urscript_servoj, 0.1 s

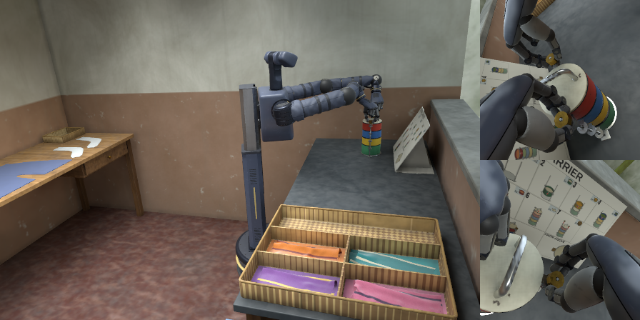R joints 101 -4 -96 70 67 -98 106, 598 58 1009, 0 0 -100, 82 -58 0, 19, tips 18 29 124, 25 62 126, 7 63 126, -10 42 56, -22 42 51. L joints 95 20 -94 31 132 -94 -91, 652 185 1006, 0 0 -100, 24 97 0, 16, tips 15 -30 124, 24 -60 125, 6 -63 126, -10 -43 56, -22 -42 51. Torso joints 655. Base. Camera -105 -2141 1630, -4 94 -34, 100 1 -8
servoj([1.7578, -0.0613, -1.6805, 1.2188, 1.1733, -1.7140, 1.8513]) # right
rq_move(204) # right
set_thumb([0.018, 0.029, 0.124]) # right
set_index([0.025, 0.062, 0.126]) # right
set_middle([0.007, 0.063, 0.126]) # right
set_ring([-0.010, 0.042, 0.056]) # right
set_little([-0.022, 0.042, 0.051]) # right
servoj([1.6621, 0.3561, -1.6420, 0.5479, 2.2972, -1.6474, -1.5840]) # left
rq_move(212) # left
set_thumb([0.015, -0.030, 0.124]) # left
set_index([0.024, -0.060, 0.125]) # left
set_middle([0.006, -0.063, 0.126]) # left
set_ring([-0.010, -0.043, 0.056]) # left
set_little([-0.022, -0.042, 0.051]) # left
set_torso([0.655])
set_base([0.000, 0.000, 0.0000])

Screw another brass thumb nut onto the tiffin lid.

servoj([1.7560, -0.0624, -1.6819, 1.2147, 1.1765, -1.7174, 1.8441]) # right
rq_move(193) # right
set_thumb([0.017, 0.026, 0.124]) # right
set_index([0.025, 0.066, 0.126]) # right
set_middle([0.007, 0.067, 0.126]) # right
set_little([-0.021, 0.041, 0.051]) # right
servoj([1.6610, 0.3520, -1.6424, 0.5369, 2.2959, -1.6503, -1.5891]) # left
rq_move(252) # left
set_thumb([0.016, -0.047, 0.119]) # left
set_index([0.023, -0.051, 0.122]) # left
set_middle([0.006, -0.051, 0.121]) # left
